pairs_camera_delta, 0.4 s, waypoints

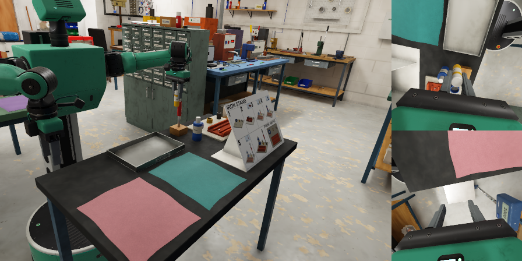R -407 72 712, -7 92 40, 75 31 -58, 56. L -88 -167 1202, -6 92 40, -79 -29 54, 23. Base. Camera 1404, 6 -91 -40

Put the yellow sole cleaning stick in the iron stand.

R: position x=+0 y=+0 z=+0 | L: position x=+95 y=-28 z=+112 rotation rx=+0.2 ry=+0.8 rz=+0.1 grip=-6 | base forward=+0 left=+0 turn_left=+0.0
